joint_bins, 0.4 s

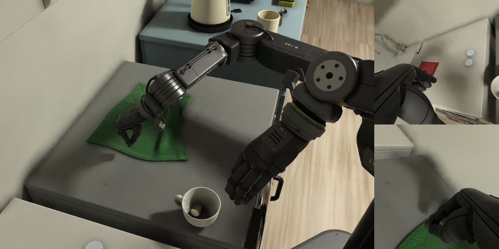R joints 94 71 -95 94 56 -68 65, 574 -448 900, 4 -2 -100, 83 -55 4, 0, tips 12 39 103, 20 41 105, 4 41 105, -8 34 51, -18 33 46. L joints 147 5 -115 93 -69 68 -101, 470 -66 1119, 0 0 -100, -100 0 0, 81, tips 13 10 103, 18 -89 104, 3 -90 105, -11 -90 102, -24 -88 86. Torso joints 615. Camera 733 207 1586, -32 -65 -69, -89 45 0

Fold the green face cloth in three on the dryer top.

120 124 127 122 123 133 135 0 128 129 127 128 128 128 128 128 128 128 128 128 128 128 128 128 128 128 128 128 128 128 255 128 128 128 128 128 128 128 128 128 128 128 128 128 128 128 128
